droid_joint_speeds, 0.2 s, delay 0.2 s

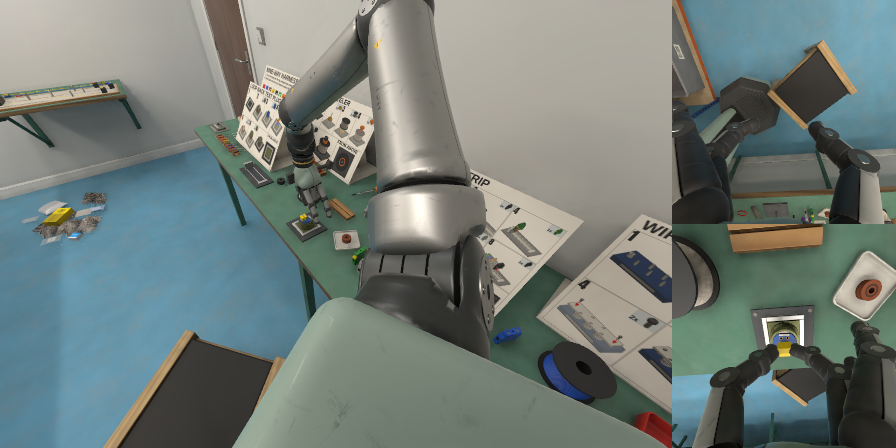R joints -30 134 -13 94 -37 34 -36, 452 -581 94, -2 0 -100, -90 43 2, 10, tips 0 -15 144, 23 81 144, 0 13 146, -23 81 144. L joints 138 30 -123 119 -66 33 -41, 454 149 214, 0 0 -100, 82 -57 0, 57, tips 0 38 145, 23 -102 130, 0 -36 146, -23 -99 133. Torso joints 656. Base. Head -63 43. Camera 92 -74 588, 33 -65 -69, -89 -46 0

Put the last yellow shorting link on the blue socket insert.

[-0.03, -0.01, 0.02, -0.01, 0.01, 0.00, 0.01, 1.00, 0.000, 0.000, 0.000, 0.000, 0.000, 0.000, 0.000, 0.000, 0.000, 0.000, 0.000, 0.000, 0.00, 0.01, 0.00, 0.01, 0.00, 0.00, 0.00, 0.55, 0.000, 0.000, 0.000, 0.000, 0.000, 0.000, 0.000, 0.000, 0.000, 0.000, 0.000, 0.000, 0.000, 0.000, 0.000, 0.00, 0.00, 0.00]
